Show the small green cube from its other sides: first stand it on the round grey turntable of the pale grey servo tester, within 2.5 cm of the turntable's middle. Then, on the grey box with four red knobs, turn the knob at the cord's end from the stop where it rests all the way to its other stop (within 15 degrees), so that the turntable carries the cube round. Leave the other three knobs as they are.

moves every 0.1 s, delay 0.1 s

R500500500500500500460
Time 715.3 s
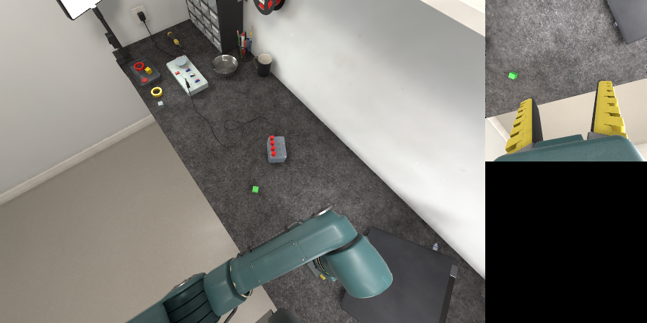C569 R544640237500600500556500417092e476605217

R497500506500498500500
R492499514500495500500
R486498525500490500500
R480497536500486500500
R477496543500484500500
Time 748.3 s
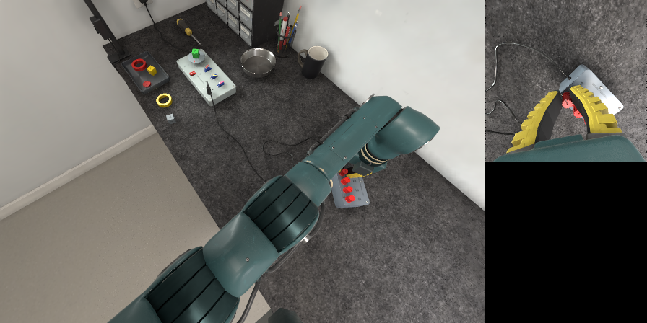C569 R578635293500600500591500458014e514573256

R498501501500471500500
R498501500500471500500
R498501500500470501500
R498501500500470501500
R498501500501471500500
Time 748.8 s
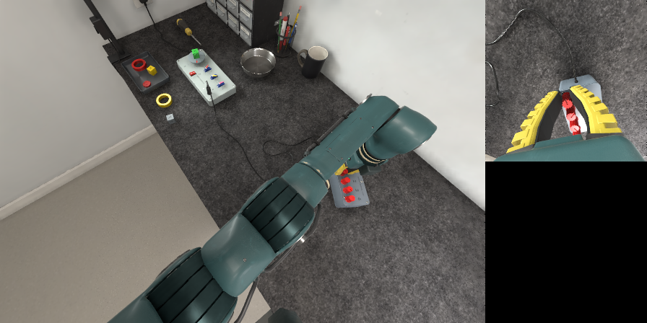C569 R577635294500600500599500511014e513574256

R498501500501471500500
R498501499500471500500
R498501499500471500500
R498501499500473500500
R499501499500483500500
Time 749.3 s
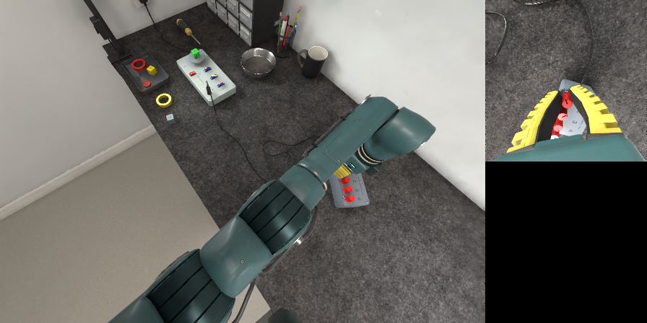C569 R576635293500600500579500561014e512576255

R499501500
hold
hold
R499501500500500500524
hold
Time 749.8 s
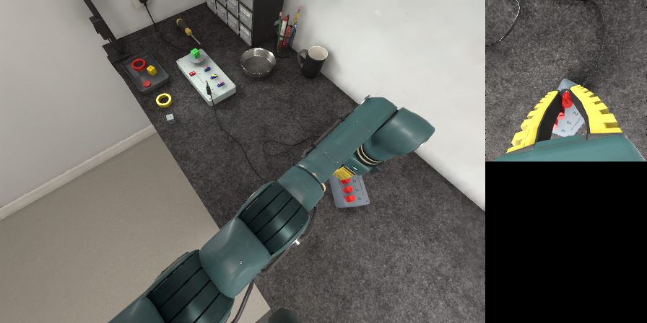C569 R576635293500600500569500572014e511577255

hold
hold
hold
hold
R500495500
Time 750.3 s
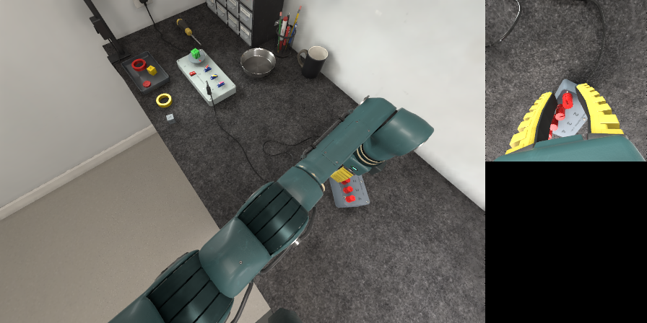C569 R576635293500600500569500572037e511577255

R500487500
R499475499500500500523
R496464497
R491460493
R485462489
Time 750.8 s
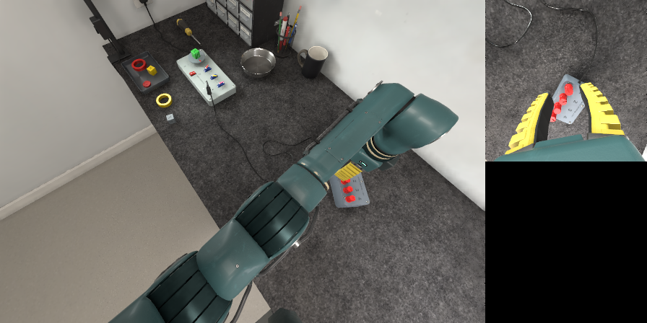C569 R575623292501600501569499572056e511575255

R483470487
R486478489
R491487494499500502500
R496495498
R499499500
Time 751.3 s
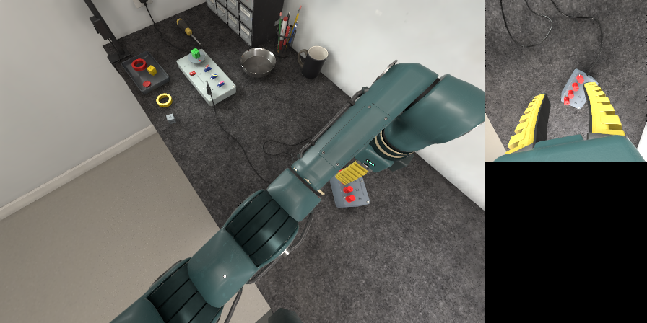C569 R568610287500600500569500572061e507577252

Re495480495
hold
hold
hold
hold
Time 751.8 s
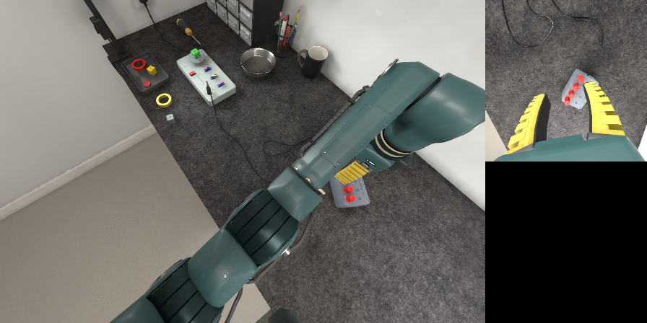C569 R568610287499600500569501572061e507576252

hold
hold
hold
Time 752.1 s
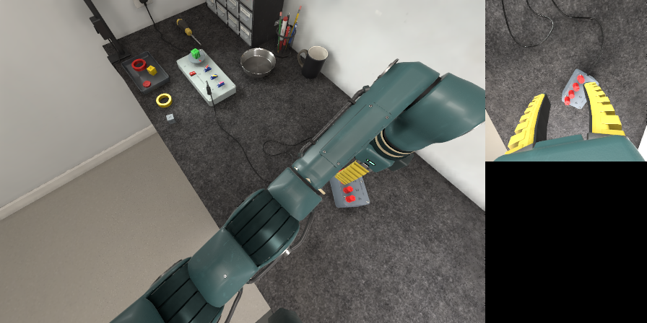C569 R568610287499600500569501572061e507576252

hold
hold
hold
hold
hold
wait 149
done
